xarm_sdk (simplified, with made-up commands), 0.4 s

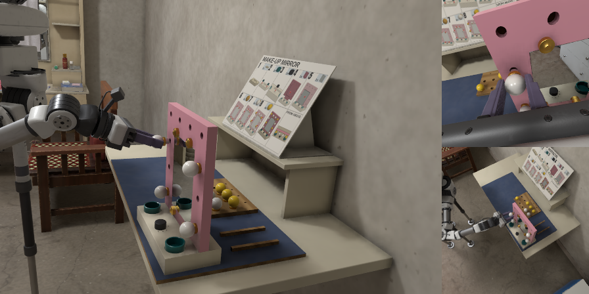R 724 -275 237, 83 43 -34, 46 -89 0, 32. Base. Camera 909 -1170 501, -2 96 -28, 100 4 7
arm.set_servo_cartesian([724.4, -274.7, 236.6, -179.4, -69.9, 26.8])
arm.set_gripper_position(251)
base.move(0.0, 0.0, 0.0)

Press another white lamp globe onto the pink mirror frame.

arm.set_servo_cartesian([736.4, -268.4, 236.9, -179.5, -69.9, 26.9])
arm.set_gripper_position(188)
base.move(0.0, -0.1, 0.0)
